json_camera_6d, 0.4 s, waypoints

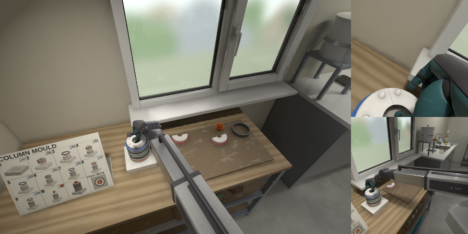R -221 98 950, -31 65 69, -34 -76 56, 21, tips 15 20 122, 15 76 123, 6 36 86, -8 31 78, -18 32 70. Base. Camera 883, 0 -74 -68
{"arm": {"position": [-0.221, 0.098, 0.950], "rotation": [-0.888, 0.059, -0.455, -0.337, -0.758, 0.559], "gripper": 0.021, "thumb": [0.015, 0.020, 0.122], "index": [0.015, 0.076, 0.123], "middle": [0.006, 0.036, 0.086], "ring": [-0.008, 0.031, 0.078], "little": [-0.018, 0.032, 0.070]}, "base": [0.000, 0.000, 0.000]}

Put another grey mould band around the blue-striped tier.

{"arm": {"position": [-0.200, 0.067, 0.924], "rotation": [-0.906, 0.049, -0.421, -0.307, -0.759, 0.574], "gripper": 0.022, "thumb": [0.015, 0.020, 0.122], "index": [0.015, 0.075, 0.123], "middle": [0.006, 0.036, 0.087], "ring": [-0.008, 0.031, 0.078], "little": [-0.017, 0.033, 0.071]}, "base": [0.000, 0.000, 0.000]}
